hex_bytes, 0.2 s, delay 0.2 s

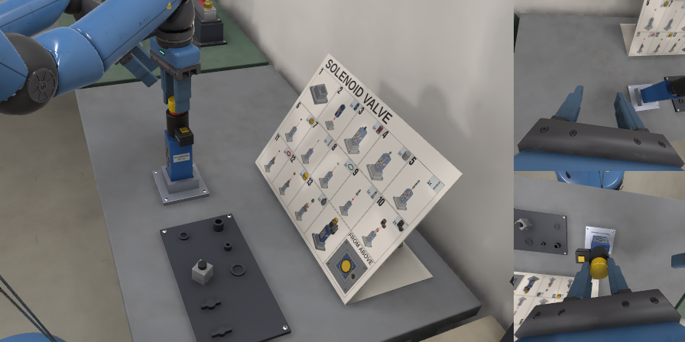R -120 495 807, 0 100 0, -64 0 77, 31. L -203 533 986, 64 76 8, 12 0 -99, 58. Base. Camera 709, 4 63 77, 100 -7 0

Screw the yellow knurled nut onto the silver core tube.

800800800802800CDDFEC800800800800800800622800800800
